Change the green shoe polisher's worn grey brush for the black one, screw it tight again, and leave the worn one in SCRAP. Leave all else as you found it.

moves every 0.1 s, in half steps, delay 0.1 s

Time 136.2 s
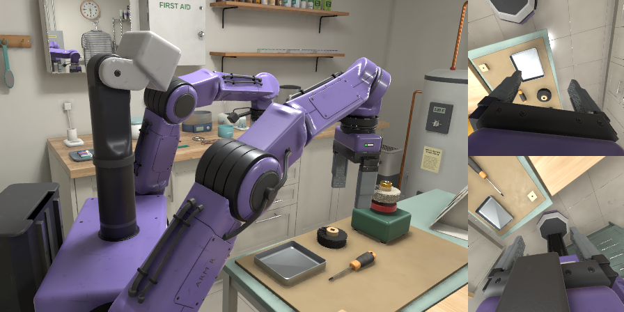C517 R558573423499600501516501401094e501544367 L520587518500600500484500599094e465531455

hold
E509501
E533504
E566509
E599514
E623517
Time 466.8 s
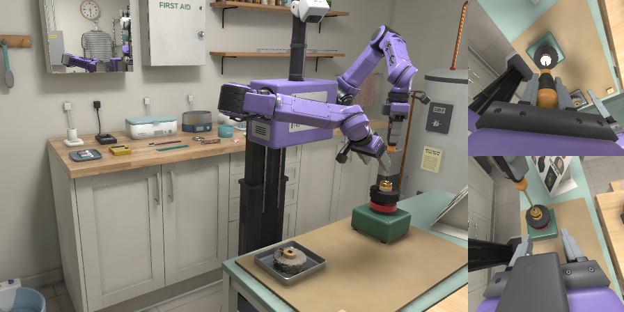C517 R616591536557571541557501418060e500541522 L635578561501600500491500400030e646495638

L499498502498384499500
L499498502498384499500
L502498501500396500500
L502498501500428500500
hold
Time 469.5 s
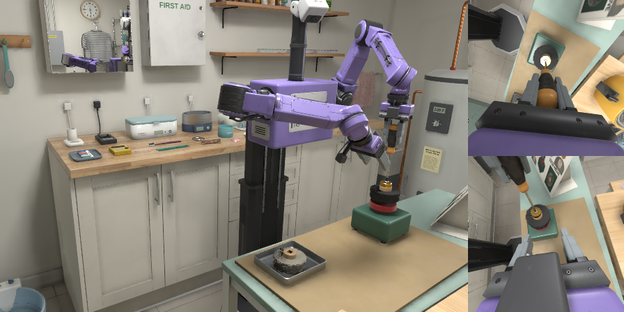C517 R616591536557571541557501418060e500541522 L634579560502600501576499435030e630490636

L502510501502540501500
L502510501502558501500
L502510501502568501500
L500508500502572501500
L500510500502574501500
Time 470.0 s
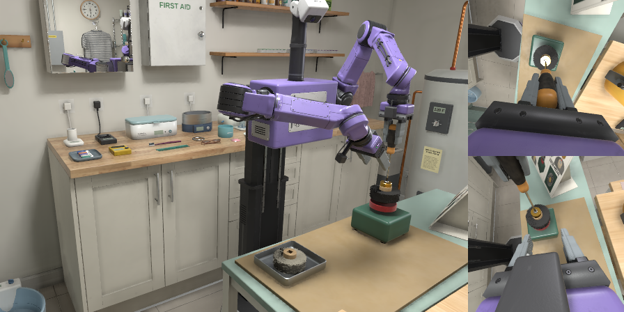C517 R616591536557571541557501418060e500541522 L634579560502600500558499418030e634490637

L500510500502574501500
L504510502501574503500
L504510502501574503500
L504508502501574503500
L502510501502576501500
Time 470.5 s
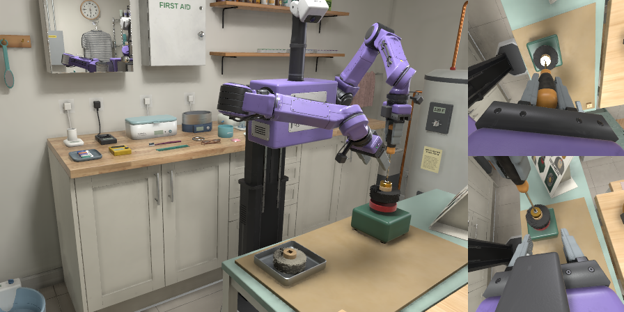C517 R616591536557571541557501418060e500541522 L634579560502600500512499401030e642493638

L502510501502576501500
L503510499502574501500
L503510499502574501500
L503510499502574501500
L501510503500574500500
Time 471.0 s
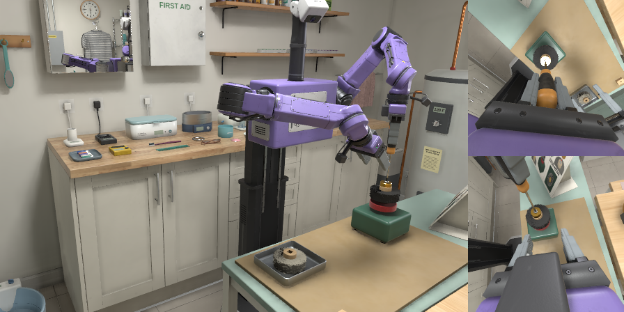C517 R616591536557571541557501418060e500541522 L635579560502600499467500406030e650497638

L501510503500574500500
L501510503500574500500
L503510499502574501500
L503510499502574501500
L503510499502576501500
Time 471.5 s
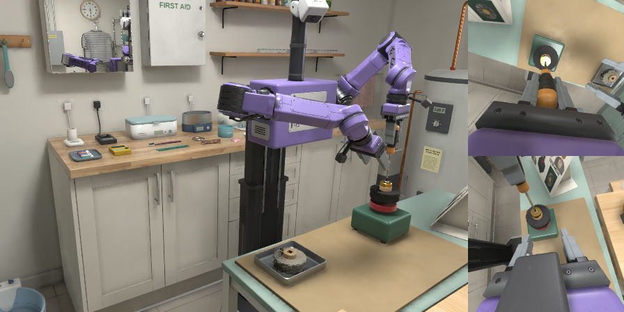C517 R616591536557571541557501418060e500541522 L635579560501600498422500437030e656502638

L503510499502576501500
L503508499502574501500
L503510499502574501500
L501510503500574500500
L501510503500574500500
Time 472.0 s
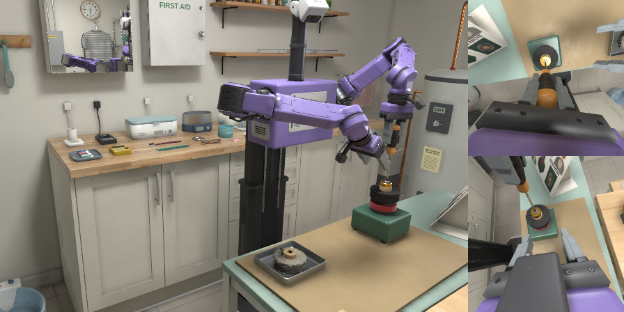C517 R616591536557571541557501418060e500541522 L635579560500600499402500482030e662507637

L504510502499574502500
L504510500501574503500
L503510499502576501500
L503510499502576501500
L502510501500576500500
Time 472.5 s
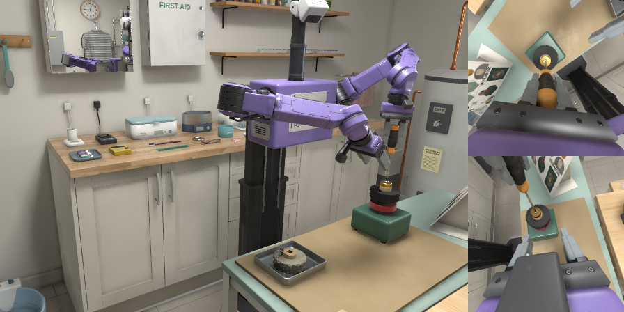C517 R616591536557571541557501418060e500541522 L635579560499600499405500531030e666512637

L502508501500574500500
L502500501500554500500
L503496499502528501500
L503496499502506501500
L502496501500496500500
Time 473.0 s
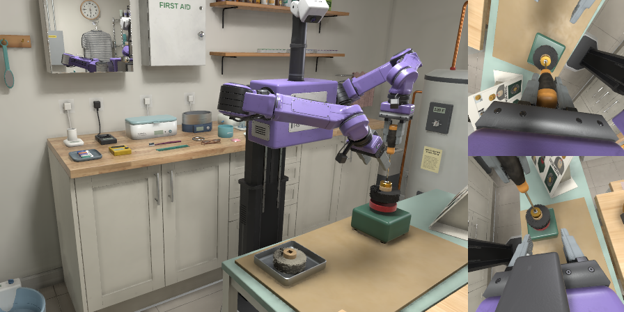C517 R616591536557571541557501418060e500541522 L635579560499600499425500567030e669516636

L499496502
hold
L499496502
L500498500500498500500
L500498500
